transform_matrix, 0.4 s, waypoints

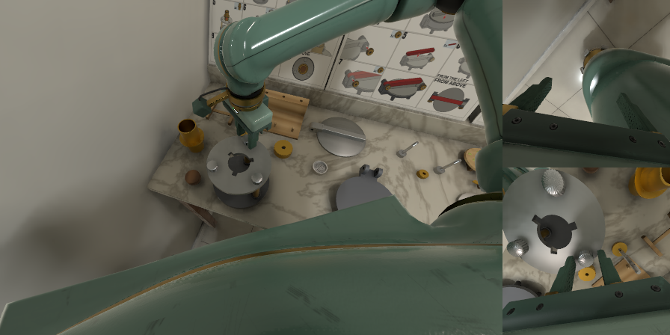R 391 -75 966, 0 1 -100, 94 35 0, 38. L 118 235 468, 0 0 -100, 0 -100 0, 110. Base. Head -15 64. Camera 127 -16 1351, 42 -11 -90, -26 -97 0
right matrix: -0.354 0.935 -0.003 0.391 0.935 0.354 0.014 -0.075 0.014 0.002 -1.000 0.966; gripper: 0.038
left matrix: 1.000 0.001 -0.002 0.118 0.001 -1.000 0.000 0.235 -0.002 0.000 -1.000 0.468; gripper: 0.110
base: 0.000 0.000 0.000
head: -0.261 1.116

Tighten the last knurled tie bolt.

right matrix: -0.357 0.934 -0.001 0.390 0.934 0.357 0.014 -0.074 0.013 0.004 -1.000 0.966
head: -0.261 1.114
